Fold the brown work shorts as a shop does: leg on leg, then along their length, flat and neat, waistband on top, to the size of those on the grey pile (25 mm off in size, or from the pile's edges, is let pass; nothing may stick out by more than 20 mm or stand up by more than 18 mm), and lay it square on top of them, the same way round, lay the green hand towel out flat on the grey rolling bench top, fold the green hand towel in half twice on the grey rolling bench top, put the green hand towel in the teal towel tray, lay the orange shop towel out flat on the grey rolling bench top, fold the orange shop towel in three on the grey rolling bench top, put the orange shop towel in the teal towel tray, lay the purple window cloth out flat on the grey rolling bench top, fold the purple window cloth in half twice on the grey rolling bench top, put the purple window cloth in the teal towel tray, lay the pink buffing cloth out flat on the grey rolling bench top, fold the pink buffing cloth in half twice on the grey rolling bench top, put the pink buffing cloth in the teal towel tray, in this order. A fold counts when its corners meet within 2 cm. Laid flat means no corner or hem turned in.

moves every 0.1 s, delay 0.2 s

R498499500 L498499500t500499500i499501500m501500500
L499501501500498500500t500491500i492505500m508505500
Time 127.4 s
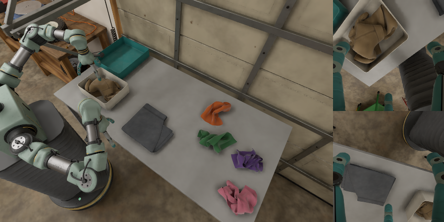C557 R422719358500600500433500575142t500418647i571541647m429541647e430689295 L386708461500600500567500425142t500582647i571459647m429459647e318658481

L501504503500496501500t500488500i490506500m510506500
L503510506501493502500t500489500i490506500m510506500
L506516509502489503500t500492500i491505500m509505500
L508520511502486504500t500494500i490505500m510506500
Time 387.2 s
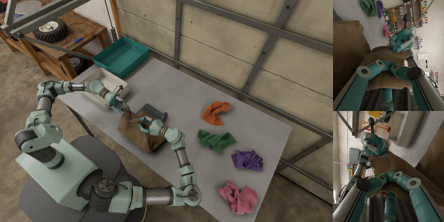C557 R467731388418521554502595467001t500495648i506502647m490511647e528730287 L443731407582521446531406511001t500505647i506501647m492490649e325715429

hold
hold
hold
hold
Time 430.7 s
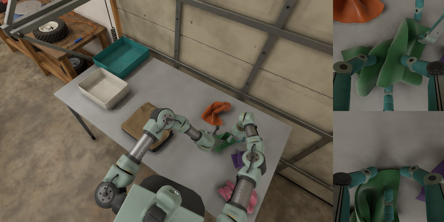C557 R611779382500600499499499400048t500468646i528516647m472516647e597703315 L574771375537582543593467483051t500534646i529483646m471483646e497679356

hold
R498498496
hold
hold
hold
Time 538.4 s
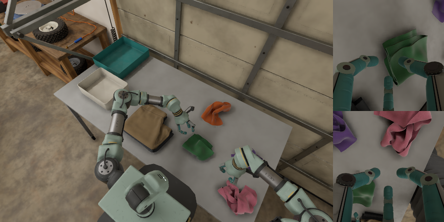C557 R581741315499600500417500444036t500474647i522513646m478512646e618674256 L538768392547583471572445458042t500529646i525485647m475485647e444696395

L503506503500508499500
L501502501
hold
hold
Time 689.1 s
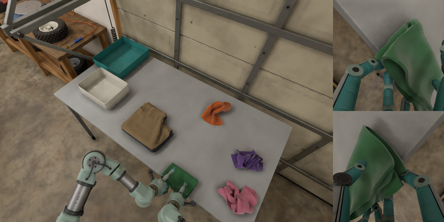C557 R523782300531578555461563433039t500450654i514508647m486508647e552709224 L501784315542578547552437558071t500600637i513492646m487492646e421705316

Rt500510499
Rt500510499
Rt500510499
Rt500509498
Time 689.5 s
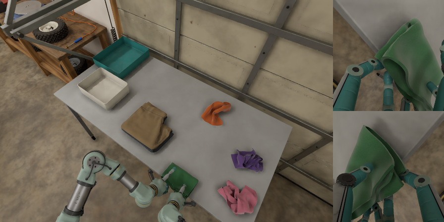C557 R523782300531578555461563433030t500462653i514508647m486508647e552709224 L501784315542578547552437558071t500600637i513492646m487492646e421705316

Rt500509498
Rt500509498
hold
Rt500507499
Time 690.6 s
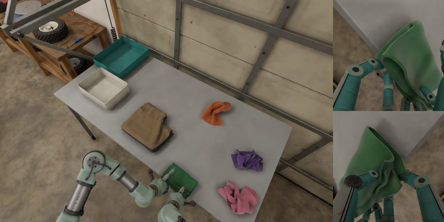C557 R523782300531577555461563433019t500480650i513509647m487508647e552709224 L501784315542578547552437558071t500600637i513492646m487492646e421705316

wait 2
R499500500t500508497 L500500499
Rt500509497 L500502499
R499499500 L500504499
L500505498
R499498499 L499507498
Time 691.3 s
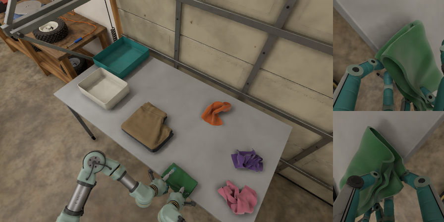C557 R523782300531577555461563433018t500481650i513509647m487509647e552709224 L501785315542578547552437558071t500600637i513492646m487492646e422706317

L498507499
R499498499t500508497 L498508499
R499498499 L499507500
R499498498500498500500 L499507499
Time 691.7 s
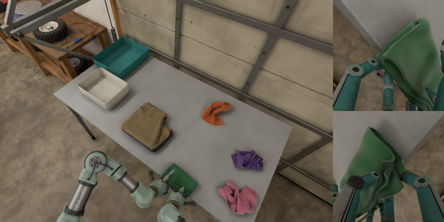C557 R523781300531577555461563433018t500482650i513509647m487509647e552709224 L501788315542578547552437558071t500600637i513492646m487492646e423708317

R498498497500496500500t500508497e502499497 L499505500
R497499495500494500500 L499503500
R496499494500494500500 L500502500
R496500493500494500500t500508497 L500501501
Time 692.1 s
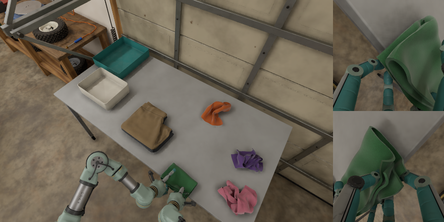C557 R522781299529578556464563431017t500483650i513510646m487509647e553708223 L501790315541578547552438558071t500600637i513492646m487492646e423710318

R497500493500495500500
R497500494500496500500 L500499501
R497500496500497500500 L500499500
R498499497t500508497
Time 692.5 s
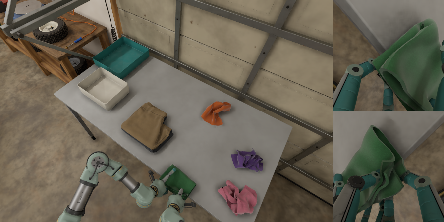C557 R521781297525578558468563429017t500483650i513510646m486509647e555708220 L501791315541578547552437558071t500600637i513492646m487492646e423710318

hold
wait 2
L500497498
L500496498
L499494497
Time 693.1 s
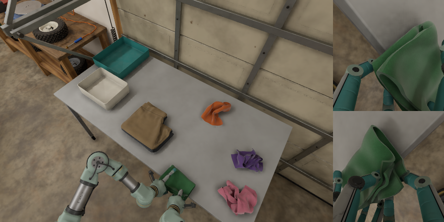C557 R521781297524578558469563429017t500483650i513510646m486509647e555708220 L501791315541578547552437558071t500600637i513492646m487492646e423710318

L498493497
Rt500508497 L498491497e500492498
L498490498
L498489498
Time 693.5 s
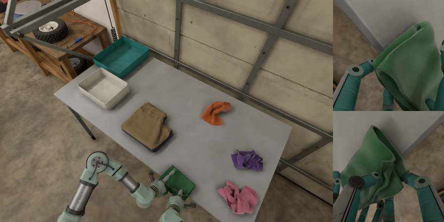C557 R521781297524578558469563429017t500483650i513510646m486509647e555708220 L501789315542578547552437558071t500600637i513492646m487492646e423709317

L498490499
L499489499
L499489499
L499490499
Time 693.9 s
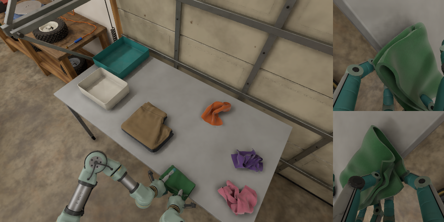C557 R521781297524578558469563429017t500484650i513510646m486510647e555708220 L501786314542578547552437558071t500600637i513492646m487492646e422705317

L499491499
L499493499
L500494499
L500496499
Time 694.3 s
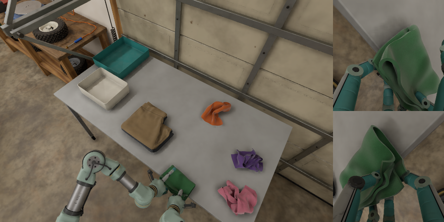C557 R521781297524578558469563429017t500484650i513510646m486510647e555708220 L501783314542578547552437558071t500600637i513492646m487492646e422704316

hold
hold
hold
Lt500492505
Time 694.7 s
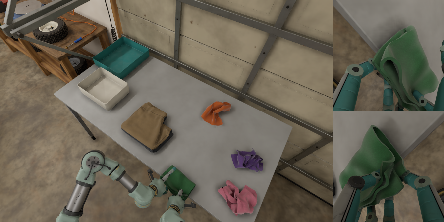C557 R521781297524578558469563429017t500484650i513510646m486510647e555708220 L501782314541578547552437558071t500600637i513492646m487492646e421703316

hold
Lt500492505
Lt500491504
Lt500491504
Lt500491504
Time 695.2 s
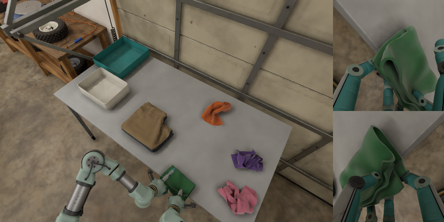C557 R521781297524578558469563429017t500484650i513510646m486510647e555708220 L501782314542578547552437558065t500590643i513492646m487492646e421703316

Lt500491503
Lt500491503
Lt500491503
Lt500491502
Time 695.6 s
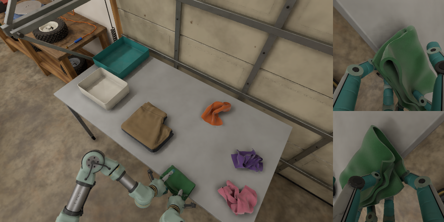C557 R521781297524578558469563429017t500484650i513510646m486510647e555708220 L501782314542578547552437558057t500578648i513492646m487492646e421703316

Lt500490502
Lt500490502
Lt500490501
Lt500490501
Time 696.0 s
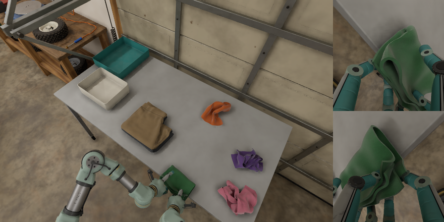C557 R521781297524578558469563429017t500484650i513510646m486510647e555708220 L501782314542578547552437558049t500566651i513492646m487492646e421703316

Lt500490501
Lt500490500
Lt500490500
Lt500490500
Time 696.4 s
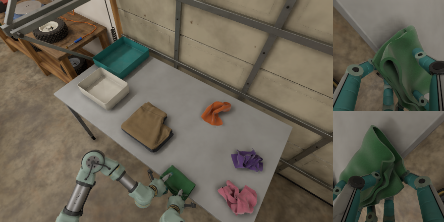C557 R521781297524578558469563429017t500484650i513510646m486510647e555708220 L501782314542578547552437558042t500556652i513492646m487492646e421703316

Lt500491499
Lt500492499
Lt500493500
Lt500495500
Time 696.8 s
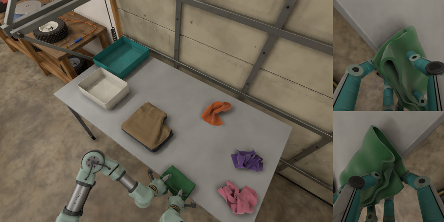C557 R521781297524578558469563429017t500484650i513510646m486510647e555708220 L501782314542578547552437558033t500542651i513492646m487492646e421703316

Lt500495500
Lt500494500
Lt500495500
Lt500495500
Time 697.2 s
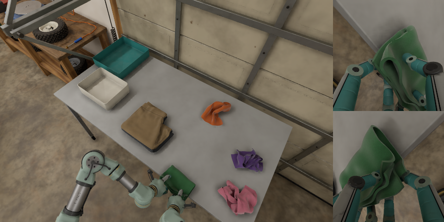C557 R521781297524578558469563429017t500484650i513510646m486510647e555708220 L501782314542578547552437558028t500535651i513492646m487492646e421703316

Lt500494499
hold
Lt500494499
Lt500495500
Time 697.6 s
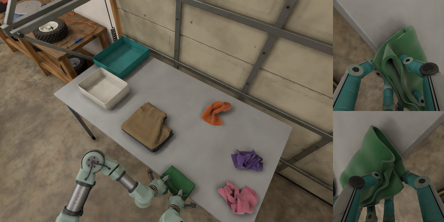C557 R521781297524578558469563429017t500484650i513510646m486510647e555708220 L501782314542578547552437558024t500529650i513492646m487492646e421703316

Lt500495500
Lt500495499
Lt500494499
Lt500494499
Lt500494499
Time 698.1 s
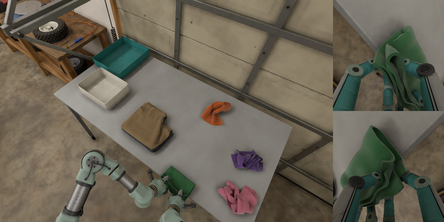C557 R521781297524578558469563429017t500484650i513510646m486510647e555708220 L501782314542578547552437558020t500523650i513492646m487492646e421703316

Lt500494498
Lt500493498
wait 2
Lt500494498
hold
L499498499t500494498
R500495501 L500495500
R501490503 L502490501t500494498
R503483505t500508497 L504483504t500494498
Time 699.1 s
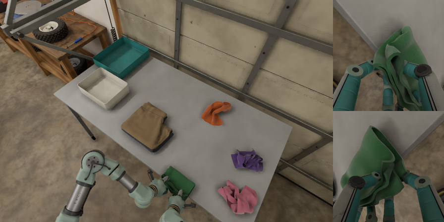C557 R521781297524578558469563429017t500484650i513510646m486510647e555708220 L501781314542578547552437558018t500519650i513491646m487491646e421703316

R505478507 L506477506t500494498
R508474509 L508472511t500494498
R510473512 L511470513
R511473514 L512470515t500494498
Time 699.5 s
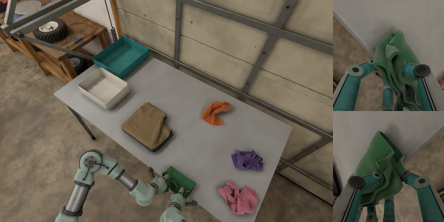C557 R522776299524578558469563429017t500484650i513510646m486510647e555706219 L502776316541578547552438558016t500517649i513491646m487491646e420701315

R510472515 L512470515e500488493
R511471515e494487499 L512471514t500494498
R511470516 L512472514t500494498m499502500
R512469516 L512472515
